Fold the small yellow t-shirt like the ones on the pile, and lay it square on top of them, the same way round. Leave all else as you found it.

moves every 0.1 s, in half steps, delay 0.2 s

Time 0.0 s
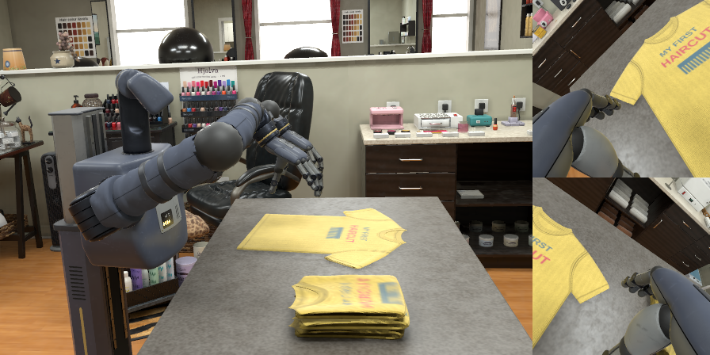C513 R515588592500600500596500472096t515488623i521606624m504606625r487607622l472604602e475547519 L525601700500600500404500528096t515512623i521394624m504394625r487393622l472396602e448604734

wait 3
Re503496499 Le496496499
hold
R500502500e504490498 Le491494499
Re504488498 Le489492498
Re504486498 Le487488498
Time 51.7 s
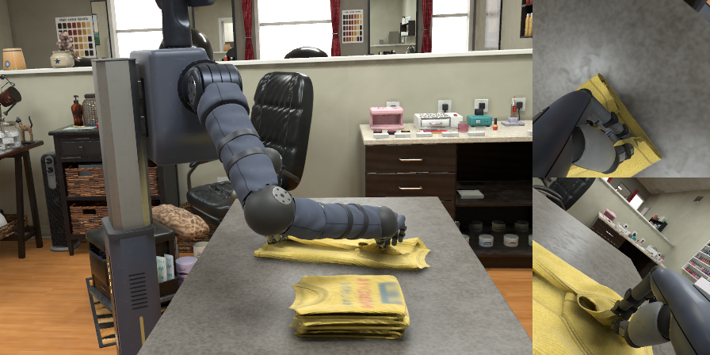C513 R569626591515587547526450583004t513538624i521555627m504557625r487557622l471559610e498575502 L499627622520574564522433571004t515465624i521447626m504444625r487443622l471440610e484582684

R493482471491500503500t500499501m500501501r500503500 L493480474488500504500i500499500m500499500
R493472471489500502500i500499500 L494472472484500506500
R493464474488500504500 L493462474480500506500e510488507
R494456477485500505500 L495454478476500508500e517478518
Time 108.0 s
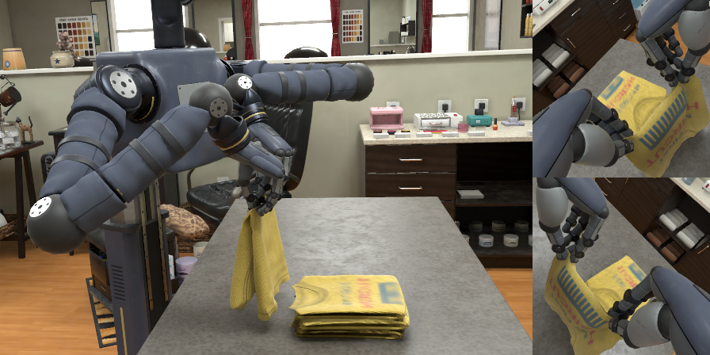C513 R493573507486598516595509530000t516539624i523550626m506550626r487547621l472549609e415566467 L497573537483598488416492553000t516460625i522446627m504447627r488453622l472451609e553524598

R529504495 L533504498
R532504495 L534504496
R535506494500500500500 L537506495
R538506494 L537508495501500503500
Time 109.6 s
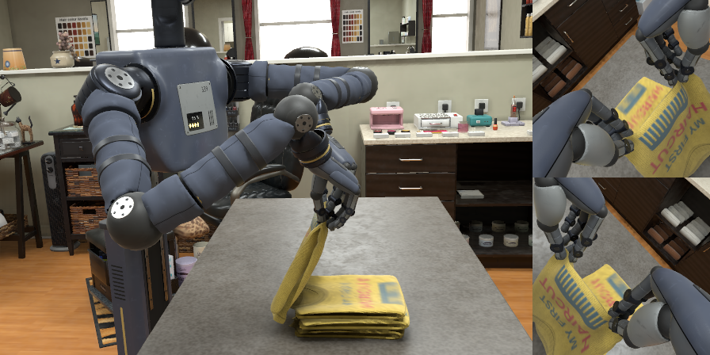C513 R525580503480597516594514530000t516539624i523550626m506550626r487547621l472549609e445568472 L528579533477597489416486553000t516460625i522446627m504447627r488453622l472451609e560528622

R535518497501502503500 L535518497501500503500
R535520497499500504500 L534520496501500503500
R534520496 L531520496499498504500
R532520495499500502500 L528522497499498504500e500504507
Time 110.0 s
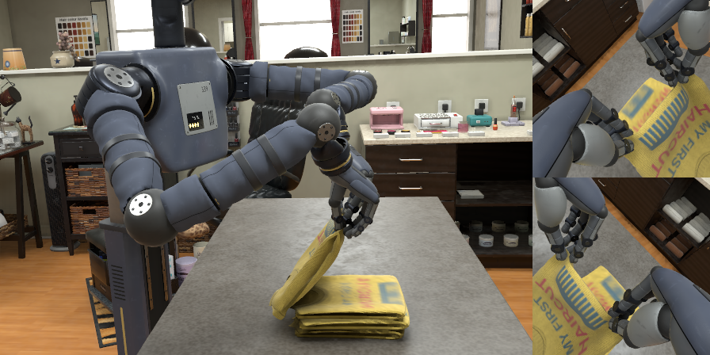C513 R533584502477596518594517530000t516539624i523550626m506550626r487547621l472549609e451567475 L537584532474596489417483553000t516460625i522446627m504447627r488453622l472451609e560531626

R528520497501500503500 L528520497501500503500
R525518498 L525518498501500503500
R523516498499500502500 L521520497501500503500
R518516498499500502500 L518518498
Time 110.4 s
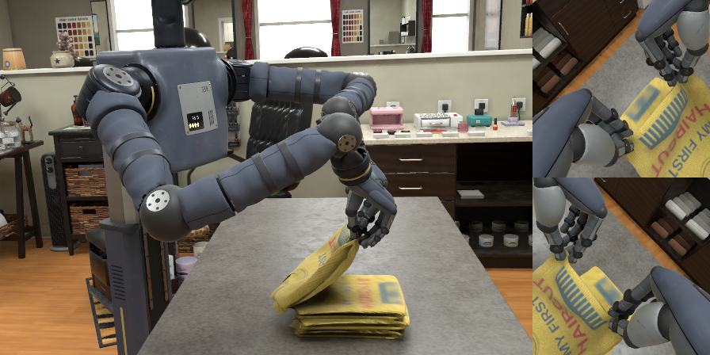C513 R539588501475595517593519530000t516539624i523550626m506550626r487547621l472549609e457566477 L543588531471595489417481553000t516460625i522446627m504447627r488453622l472451609e560532627

R511510498 L511512498
L503504499
hold
hold
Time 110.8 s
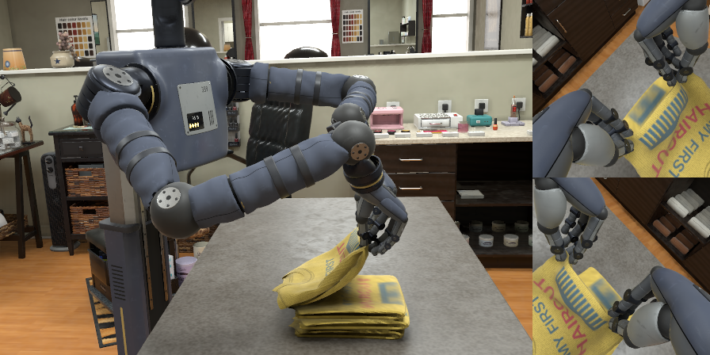C513 R544591501473595517593521531000t516539624i523550626m506550626r487547621l472549609e460566479 L548592530470595490418480553000t516460625i522446627m504447627r488453622l472451609e560534628

hold
hold
R507506500501500503500 L507506500501500503500
R513512499 L514512500
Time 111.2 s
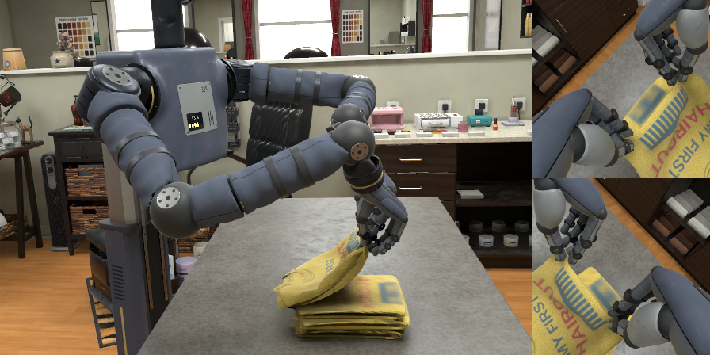C513 R544591500473595517593521530000t516539624i523550626m506550626r487547621l472549609e460566479 L548592530470595489417480553000t516460625i522446627m504447627r488453622l472451609e560534628

R518516498501500503500 L520516499499500504500
R521518497499500504500 L521518497499500504500
R521522497501500506500 L523522498501500506500
R519526496501500506500 L521524497501500506500
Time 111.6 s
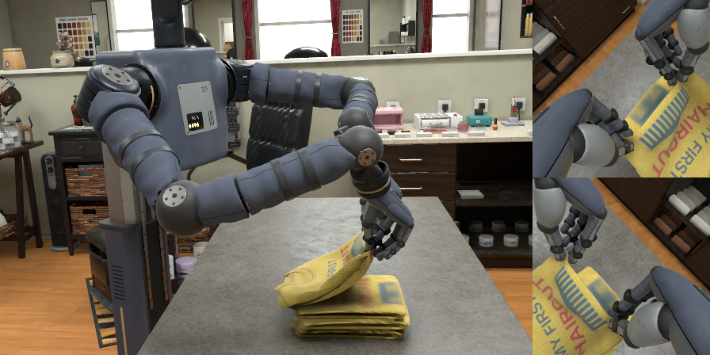C513 R547594500471594518593523530000t516539624i523550626m506550626r487547621l472549609e462566480 L551594530467594490418477553000t516460625i522446627m504447627r488453622l472451609e560535628

R521526497501500506500 L523526498501500506500
R523526498499500504500 L524526496501500506500
R523526498499500504500 L523526498501500506500
R521528497501500506500 L520526499499500504500
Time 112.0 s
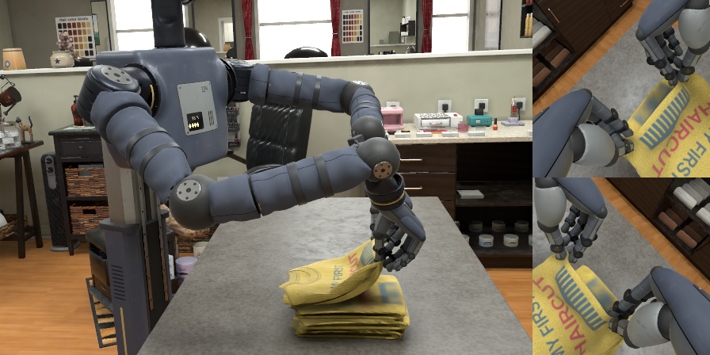C513 R551599499467593519591527531000t516539624i523550626m506550626r487547621l472549609e468564483 L555600530463593491419473553000t516460625i522446627m504447627r488453622l472451609e559538628

R519528496500500507500 L518528498498500506500
R518528498498500506500 L518528498500500507500
R518526498499500504500 L517526499501500506500
R516524498499500504500 L514522500501500506500e498504492
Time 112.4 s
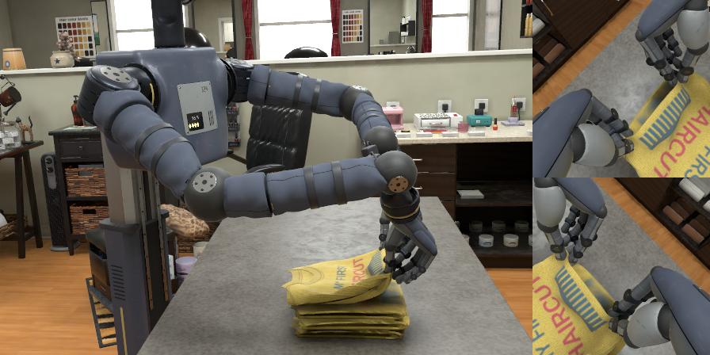C513 R555606499462591519590531531000t516539624i523550626m506550626r487547621l472549609e474562488 L559606529459591491421470553000t516460625i522446627m504447627r488453622l472451609e559541627

R512522500501500506500 L511522498
R510518499 L510520499501498503500
R506510499 L504512501
hold
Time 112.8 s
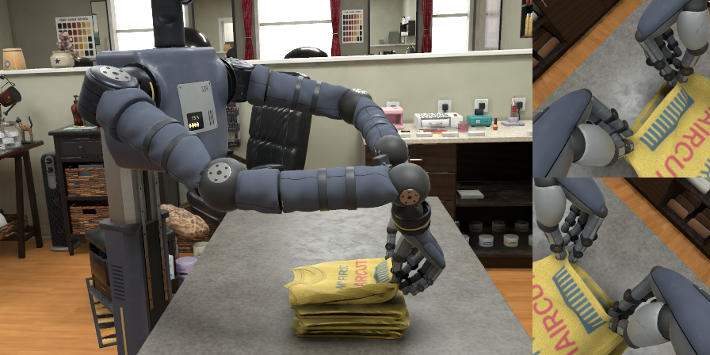C513 R558611499459589519589534531000t516539624i523550626m506550626r487547621l472549609e479559492 L562611529456589491422467552000t516460625i522446627m504447627r488453622l472451609e558542625

hold
hold
R497490501 L498490499
R494482501499500497500 L497482501499500497500
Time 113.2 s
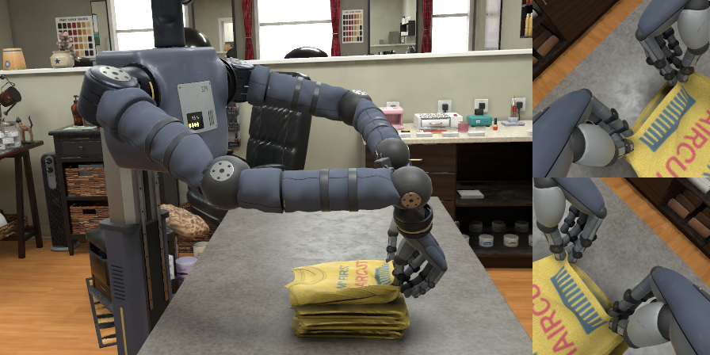C513 R559611498459589519589534531000t516539624i523550626m506550626r487547621l472549609e480558493 L562611529456589491422466552000t516460625i522446627m504447627r488453622l472451609e558543625

R492474502 L493476500501500496500
R490472501499500494500 L490474501501500496500
R488470500499500494500 L487472501499502494500
R486472500501500496500 L489472502499502494500
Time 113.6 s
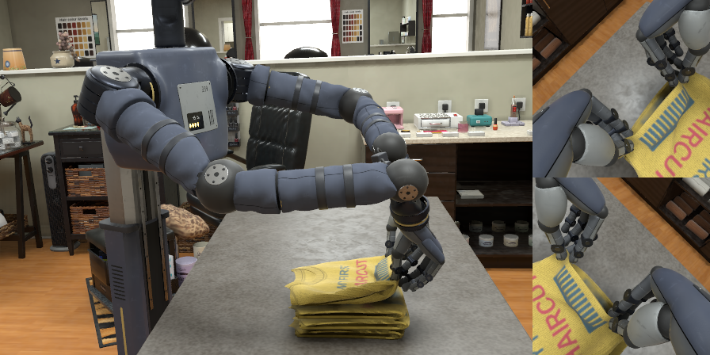C513 R558607499461590519589533531000t516539624i523550626m506550626r487547621l472549609e478560491 L562608529457590491421468552000t516460625i522446627m504447627r488453622l472451609e558542626

R486470503501500496500 L484470502501500496500
R484468502499500494500 L483468503501500496500
R482466502499500494500 L482466502499500494500
R479466503500500493500 L480464501499500494500
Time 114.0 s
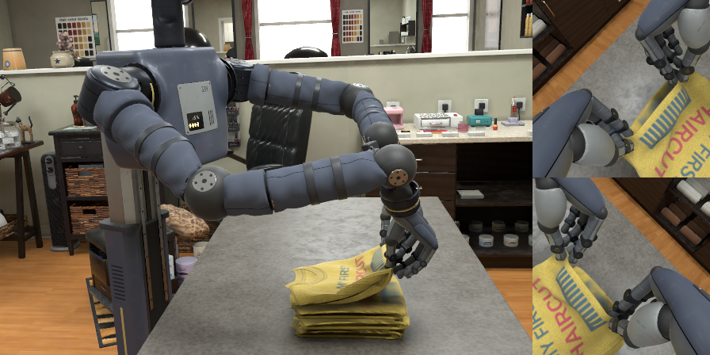C513 R555601499464592518591529531000t516539624i523550626m506550626r487547621l472549609e474561487 L559602529461592491420471552000t516460625i522446627m504447627r488453622l472451609e559539627

R477466502 L478464500499500494500e504476501
R476464501501500496500 L477462502500500493500
R473462501500500493500 L473462501500500493500
R469462504500500493500 L470460502499500494500
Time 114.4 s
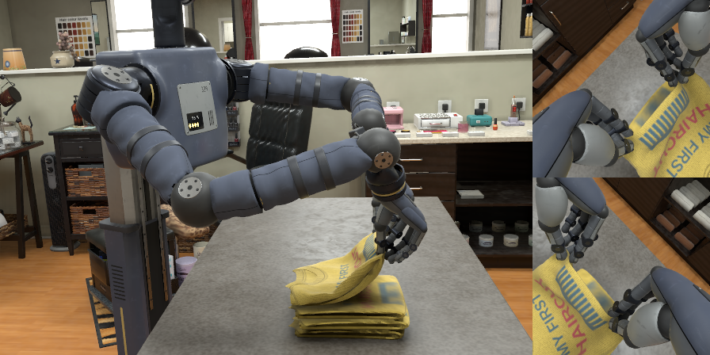C513 R551595499468593518592525530000t516539624i523550626m506550626r487547621l472549609e468563483 L555595529465593490419475553000t516460625i522446627m504447627r488453622l472451609e560535628

R466462504499500494500 L469462504499500494500
R467464502499500494500 L471464505500500493500
R468468501499498494500 L470468502500500493500
R469470499501498496500 L467470500499500494500
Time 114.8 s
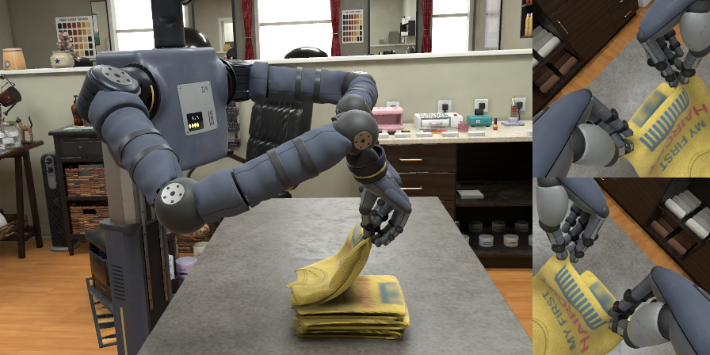C513 R544586500474595517593520530000t516539624i523550626m506550626r487547621l472549609e462564479 L549586530470595489417480552000t516460625i522446627m504447627r488453622l472451609e560531628

R467472500501498496500 L464472500501500496500
R465474499501498496500 L463472502501498496500
R465476499501498496500 L463474502e500478486
R467478500499496497500 L463476502499498497500e500480486
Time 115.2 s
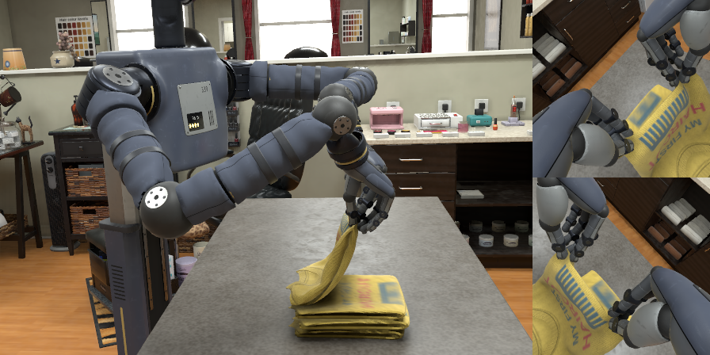C513 R538580500478596516594516531000t516539624i523550626m506550626r487547621l472549609e457565476 L542580530474596489416484552000t516460625i522446627m504447627r488453622l472451609e560528626

R471480500499496497500e478494486 L467482500499498497500
R478482497 L472484496499496497500
R484488495501498498500 L480488494
R490492493 L486494493501498498500
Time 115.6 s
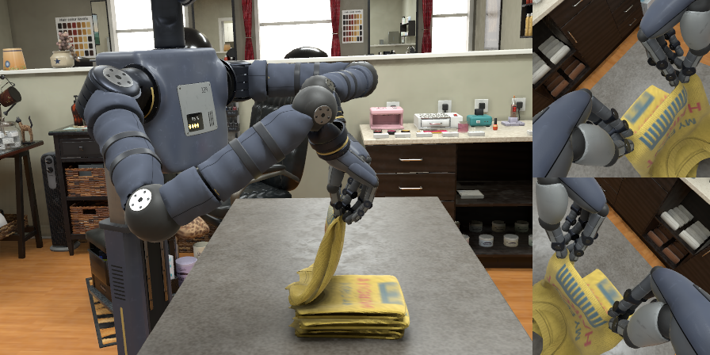C513 R531575500480597516593514533000t516539624i523550626m506550626r487547621l472549609e451565473 L535575530477596488415486551000t516460625i522445627m504447627r488453622l472451609e560525622

R494494491500498500500 L491496492
R497494491500498500500 L494496491
R497496491500498500500 L494496491500498500500
R497496491 L494496491
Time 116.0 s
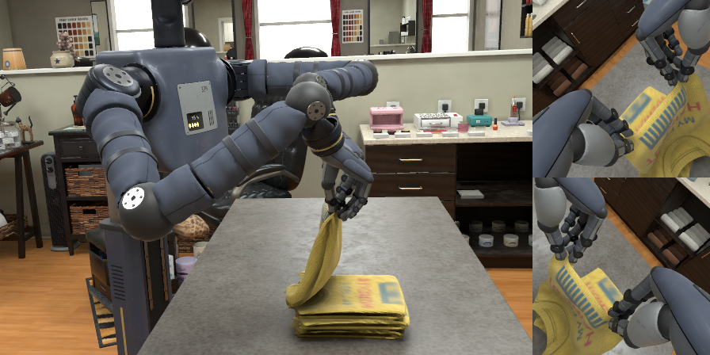C513 R529574498480597516593513534000t516539624i523550626m506550626r487547621l472549609e449564472 L532574528478597488414487549000t516460625i522446627m504447627r488453622l472451609e560523619

R497498491 L494498491
R497498491500498500500 L496500492
L498500496500498500500
hold
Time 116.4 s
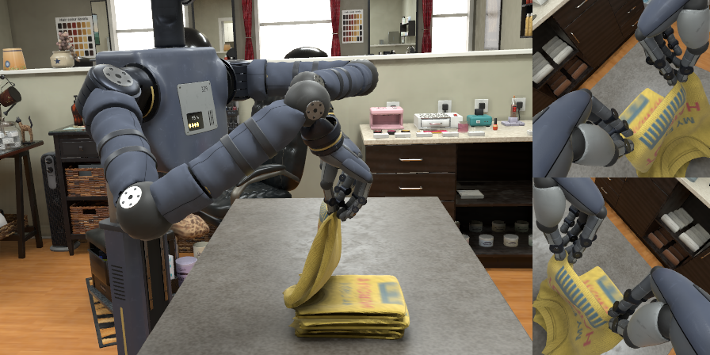C513 R528573496480597515593513535000t516539624i523550626m506550626r487547621l472549609e449563471 L531573526478597488414487549000t516460625i522446627m504447627r488453622l472451609e559523616

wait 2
R500500500 L500500500
hold
R500494500 L500496500
R499484502 L500486500
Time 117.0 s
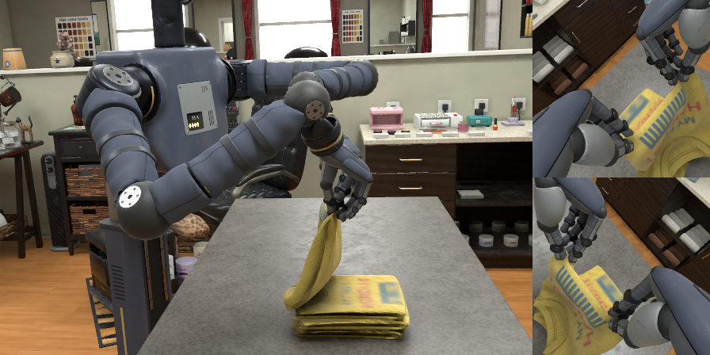C513 R528573496480597515593513536000t516539624i523550626m506550626r487547621l472549609e448563471 L531573526478597487413487548000t516460625i522445627m504447627r488453622l472451609e559523615

R498478503 L499478502499500497500
R496476502499500497500 L496474502
R494476501 L493474503
R494474501 L492474502
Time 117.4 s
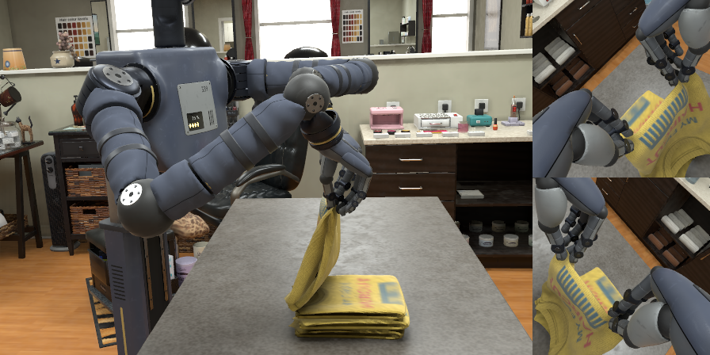C513 R528570496481597515593513536000t516539624i523550626m506550626r487547621l472549609e449562470 L531570526479597487413488548000t516460625i522446627m504447627r488453622l472451609e559522615

R492476502 L492476502
R492476502501500498500 L491476503499500497500
R486478503 L487478506
R480478506 L480478506
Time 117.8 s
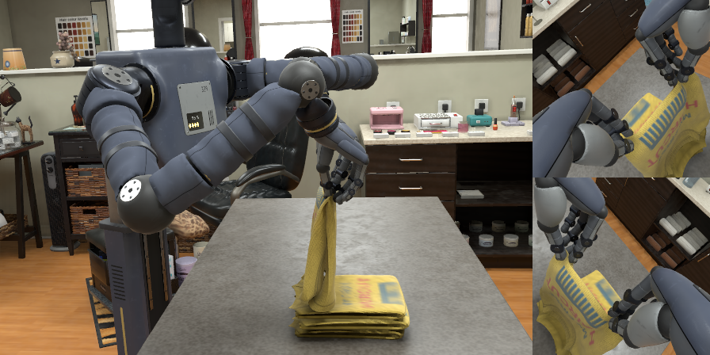C513 R527565496482597515593512536000t516539624i523550626m506550626r487547621l472549609e450560469 L529565526480597487413488548000t516460625i522445627m504447627r488453622l472451609e559519615

R474480507498500499500 L475478505501500498500
R471484505499500497500 L471482505
R468490505 L468488505
R468496505 L466494504499502497500
